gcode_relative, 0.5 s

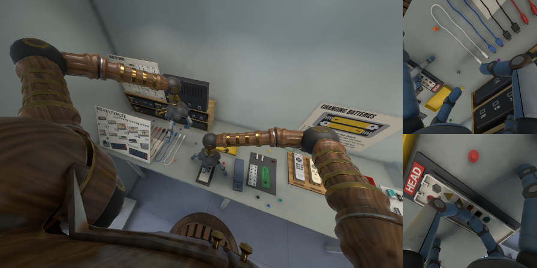R 478 115 15, 0 0 -100, -99 15 0, 1, tips 0 -10 161, 121 0 174, 0 10 161, -122 0 174. L 603 358 189, -1 0 -100, 1 100 0, 60, tips 0 40 171, 146 0 158, 0 -40 171, -147 0 157. Base. Head 20 52. Camera 107 29 836, 58 21 -79, 34 -94 0

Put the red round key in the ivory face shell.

T1 G91 G1 X0.0 Y0.0 Z0.0 A0.0 B0.0 C0.0 S23.0
T1 M100 (thumb) 0.0 -10.0 1.4
T1 M100 (index) 22.2 0.0 -13.4
T1 M100 (middle) 0.0 9.3 1.5
T1 M100 (ring) -21.7 0.0 -14.4
T2 G91 G1 X0.0 Y0.0 Z0.0 A0.0 B0.0 C0.0 S60.3
